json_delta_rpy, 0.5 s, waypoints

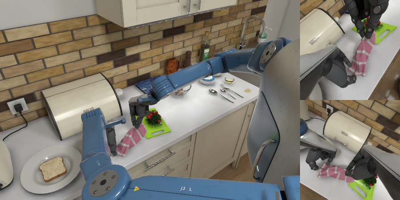R 608 -370 1028, 11 20 -97, 75 -66 -5, 0, tips 21 55 178, 23 75 179, 9 64 89, -15 61 79, -31 60 72. L 699 -270 937, -21 13 -97, -35 92 20, 23, tips 21 -35 176, 21 -97 178, 9 -61 105, -14 -57 94, -30 -55 85. Camera 370 439 1765, 16 -80 -58, -98 -19 -2

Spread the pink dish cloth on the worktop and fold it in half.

{"right": {"position": {"x": 22.1, "y": 8.4, "z": -4.1}, "rotation": {"roll": -2.6, "pitch": -2.8, "yaw": 0.1}, "thumb": {"thumb_x": 2.0, "thumb_y": 17.0, "thumb_z": -6.0}, "index": {"index_x": 3.0, "index_y": -16.0, "index_z": -6.0}, "middle": {"middle_x": 0.0, "middle_y": 0.2, "middle_z": 0.1}, "ring": {"ring_x": -0.4, "ring_y": 0.5, "ring_z": -0.4}, "little": {"little_x": 1.0, "little_y": -0.7, "little_z": 0.3}}, "left": {"position": {"x": 21.8, "y": 12.1, "z": -3.0}, "rotation": {"roll": 0.4, "pitch": 0.1, "yaw": 0.0}, "grip": 0.16, "thumb": {"thumb_x": 0.0, "thumb_y": -0.8, "thumb_z": 0.0}, "index": {"index_x": -1.0, "index_y": -0.5, "index_z": -0.1}, "middle": {"middle_x": -0.2, "middle_y": -0.2, "middle_z": -0.1}, "ring": {"ring_x": -0.1, "ring_y": 0.1, "ring_z": -0.8}, "little": {"little_x": 0.4, "little_y": 0.1, "little_z": 0.0}}}
